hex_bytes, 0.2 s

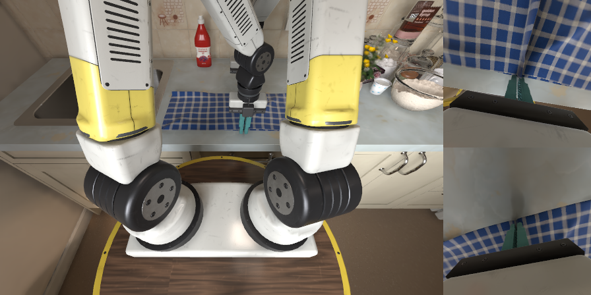R 88 462 663, 0 100 0, 100 0 -5, 4. L 79 468 445, 0 100 0, 100 0 -4, 6. Head 0 52. Camera 1395, 0 79 61, 100 0 0

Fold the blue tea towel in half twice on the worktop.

800800800800800800FAF826803806800800800ED1800800
